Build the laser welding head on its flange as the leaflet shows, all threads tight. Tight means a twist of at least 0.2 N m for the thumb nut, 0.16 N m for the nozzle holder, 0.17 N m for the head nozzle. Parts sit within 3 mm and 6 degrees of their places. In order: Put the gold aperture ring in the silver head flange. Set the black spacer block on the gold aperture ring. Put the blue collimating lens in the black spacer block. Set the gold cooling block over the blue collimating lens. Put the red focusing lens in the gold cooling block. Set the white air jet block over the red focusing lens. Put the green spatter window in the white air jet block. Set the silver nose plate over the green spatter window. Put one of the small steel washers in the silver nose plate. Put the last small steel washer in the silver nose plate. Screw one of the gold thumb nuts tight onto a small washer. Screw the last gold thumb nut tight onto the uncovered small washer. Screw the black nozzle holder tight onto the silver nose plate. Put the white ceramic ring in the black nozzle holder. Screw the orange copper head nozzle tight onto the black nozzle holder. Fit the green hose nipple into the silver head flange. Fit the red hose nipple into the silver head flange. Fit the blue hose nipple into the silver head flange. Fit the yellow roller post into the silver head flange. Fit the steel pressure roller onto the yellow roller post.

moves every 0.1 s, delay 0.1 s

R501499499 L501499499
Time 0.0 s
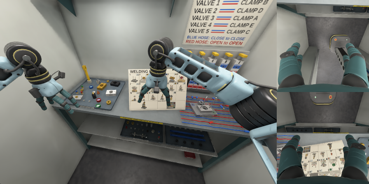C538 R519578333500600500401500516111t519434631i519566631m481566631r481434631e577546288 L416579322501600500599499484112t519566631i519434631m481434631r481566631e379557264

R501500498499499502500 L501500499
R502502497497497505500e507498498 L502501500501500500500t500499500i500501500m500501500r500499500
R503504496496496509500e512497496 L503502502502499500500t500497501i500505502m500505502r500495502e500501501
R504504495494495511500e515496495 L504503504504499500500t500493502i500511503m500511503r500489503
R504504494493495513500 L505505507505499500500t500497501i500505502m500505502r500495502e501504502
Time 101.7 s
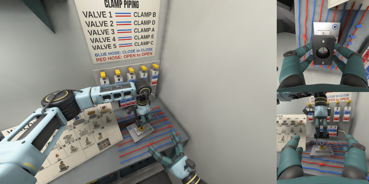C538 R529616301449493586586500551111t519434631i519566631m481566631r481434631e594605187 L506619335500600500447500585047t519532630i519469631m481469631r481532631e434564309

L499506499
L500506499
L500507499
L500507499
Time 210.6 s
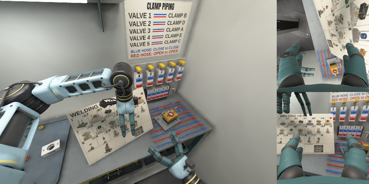C538 R529617301449493586586500551111t519434631i519566631m481566631r481434631e594605188 L488592315499600501482499598112t519566631i519434631m481434631r481566631e414552303

L494498497t500499500i500501500m500502500r500499500
L488497496500499500500t500496501i500506502m500506502r500494502
L479496493500498500500t500496500i500504500m500504500r500496500
L470495490500497500500t500496501i500507502m500506502r500494502
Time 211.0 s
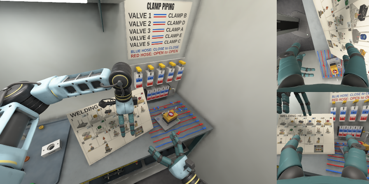C538 R529617301449493586586500551111t519434631i519566631m481566631r481434631e594605188 L486592315499600501482499598111t519563632i519437632m481437632r481564632e412552302

L461494487500496500500t500498499i500503499m500502499r500498499
L453492485500496500500t500491499i500509499m500508499r500492499
L448491483500495500500t500498500i500503500m500503500r500497500
L445489482500495500500t500493501i500512502m500511502r500488502
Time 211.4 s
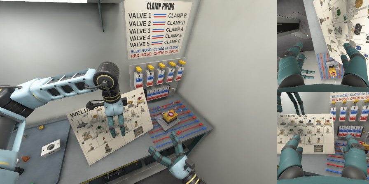C538 R529617301449493586586500551111t519434631i519566631m481566631r481434631e594605188 L473590311500600502477498597095t519556631i519445631m481444632r481556632e400552294

L444489481499494501500t500496499i500504499m500506499r500493499
L443488481499494501500t500490499i500508499m500508499r500492499
L443488482499494501500t500491499i500507498m500506498r500494498
L443489482499495501500t500490500i500509499m500509499r500491499
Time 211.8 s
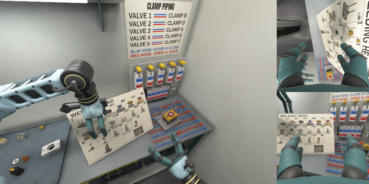C538 R529617301449493586586500551111t519434631i519566631m481566631r481434631e594605188 L457587306500600502472498596081t519549631i519452631m481451632r481548632e386553279

L442492482499495501500t500496500i500506500m500505500r500495500
L442495482499495501500t500496500i500504500m500503500r500497500
L441500483500495501500t500495500i500507500m500506500r500494500
L441504485500495501500t500489499i500516499m500516499r500484499
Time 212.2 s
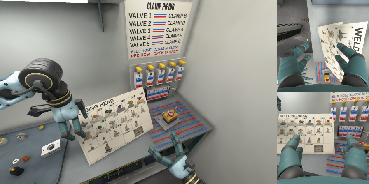C538 R529617301449493586586500551111t519434631i519566631m481566631r481434631e594605188 L437584301500600501466499594065t519541631i519460631m481458631r481542631e377553259

L441507485500495501500t500497500i500505500m500504500r500496500e491507431
L440509484499495501500t500503500i500496500m500497500r500503500
L440510484499495501500m500493500
L441510486499495501500e506496439
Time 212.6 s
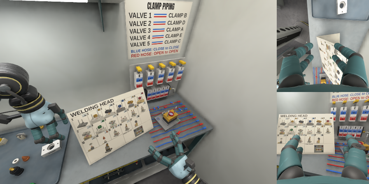C538 R529616301449493586586500551111t519434631i519566631m481566631r481434631e595605188 L421586297500600501462499592058t519538631i519464631m481463631r481537631e375554237

Re499497500 L442510488500495501500
L444511491500495502500
L449519498500495502500e508492470
Re500498501 L456529506500495502500
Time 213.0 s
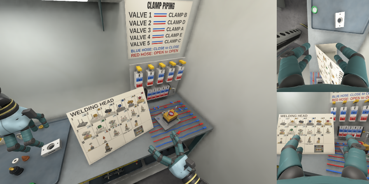C538 R529616301449493586586500551111t519434631i519566631m481566631r481434631e594605188 L403590294500600501457499590064t519540631i519460631m481460631r481540631e378552223

L462538514500495501500e501500498
Re500498500 L465543519500495501500
L467546520501495501500e497503511
L467546520501495501500
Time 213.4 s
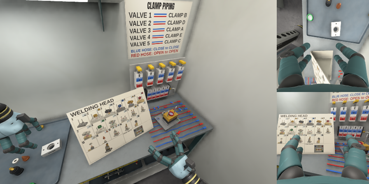C538 R529616301449493586586500551111t519434631i519566631m481566631r481434631e594605188 L390603298500600500451500587064t519541631i519460631m481460631r481540631e378551223

L467546519501495501500
L468545519501496501500
L472545518501496501500
L478546515
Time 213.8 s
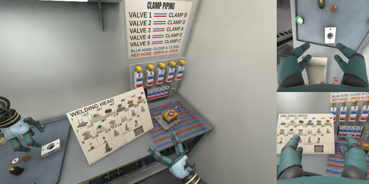C538 R529616301449493586586500551111t519434631i519566631m481566631r481434631e595605188 L381615304500600500448500585064t519541631i519460631m481460631r481540631e376551229

L485543511501498502500
L491539507
L495532505
L497524503
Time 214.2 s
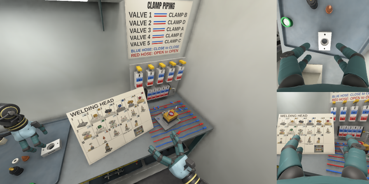C538 R529616301449493586586500551111t519434631i519566631m481566631r481434631e595605188 L376629308499600500446499584064t519541631i519460631m481460631r481540631e376552234

L499515502
L499507500
hold
hold
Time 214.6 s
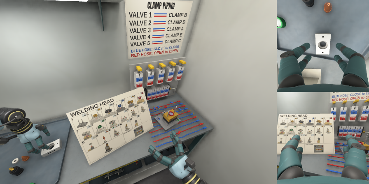C538 R529616301449493586586500551111t519434631i519566631m481566631r481434631e595605188 L375633308499600501446499584064t519541631i519460631m481460631r481540631e375552236

hold
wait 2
L502499500
L503499500
hold
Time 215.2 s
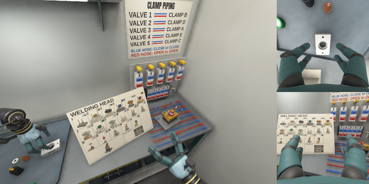C538 R529616301449493586586500551111t519434631i519566631m481566631r481434631e595605188 L375633308499600501446498584064t519541631i519460631m481460631r481540631e375552236

hold
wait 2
L501501500
L501503500
L501506500
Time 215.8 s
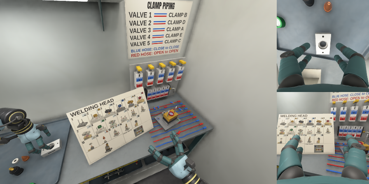C538 R529616301449493586586500551111t519434631i519566631m481566631r481434631e595605188 L375633308499600501446498584064t519541631i519460631m481460631r481540631e375552236

L501508500
L502510501
L502512501
L502513501
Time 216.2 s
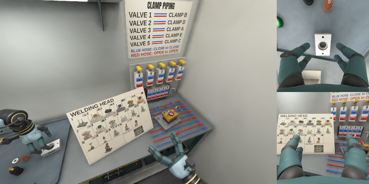C538 R529616301449493586586500551111t519434631i519566631m481566631r481434631e595605188 L376637309499600501446499584064t519541631i519460631m481460631r481540631e375553238

L502514501
L502515501
L502515500
L502516500
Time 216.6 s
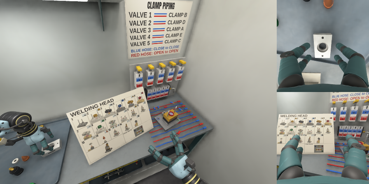C538 R529616301449493586586500551111t519434631i519566631m481566631r481434631e595605188 L376641309499600501446499584064t519541631i519460631m481460631r481540631e375553240

L502515499
L501513500
L500511499
L500508499
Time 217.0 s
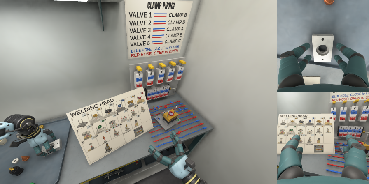C538 R529616301449493586586500551111t519434631i519566631m481566631r481434631e595605188 L376646309499600501446498584064t519541631i519460631m481460631r481540631e375554242

L501506499
hold
hold
L501500499
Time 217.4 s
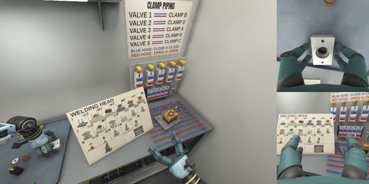C538 R529616301449493586586500551111t519434631i519566631m481566631r481434631e595605188 L376648309499600501446498584064t519541631i519460631m481460631r481540631e375554243

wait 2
Lt500497500i500505500m500505500r500496500
L501498499500501500500t500489499i500516498m500516498r500485498
Lt500495500i500505500m500505500r500495500
Lt500495500i500505500m500505500r500495500
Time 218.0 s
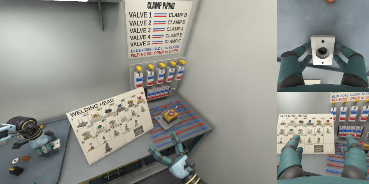C538 R529616301449493586586500551111t519434631i519566631m481566631r481434631e595605188 L376648309499600501446498584051t519534631i519467630m481467631r481534631e375554243

Lt500494500i500509499m500510499r500490499
Lt500482497i500527493m500528493r500472493
Lt500472491i500541483m500541483r500458483
Lt500471490i500543481m500543481r500456481
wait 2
L501493499
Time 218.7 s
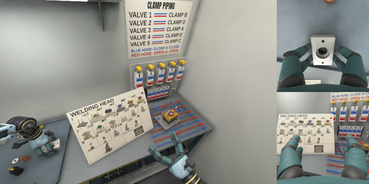C538 R529616301449493586586500551111t519434631i519566631m481566631r481434631e595605188 L376648309499600501447499584047t519532630i519468631m481468631r481532631e375554242

L501487499i500543480m500543480
L501477499e500500489
Re500497501 L501469499
L502458498e501498482
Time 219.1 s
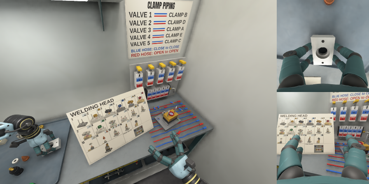C538 R529616301449493586586500551111t519434631i519566631m481566631r481434631e595605188 L376643309499600501446498584047t519532630i519468631m481468631r481532631e375554240

Re499497501 L504450496
L509446492e502498476
L515445487
L520446483
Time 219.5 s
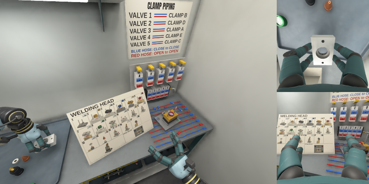C538 R529617301449493586586500551111t519434631i519566631m481566631r481434631e595605188 L379626307498600501447498584047t519532630i519468631m481468631r481532631e376553233

L523446480
L524446479
L525446479e505499480
L526447479
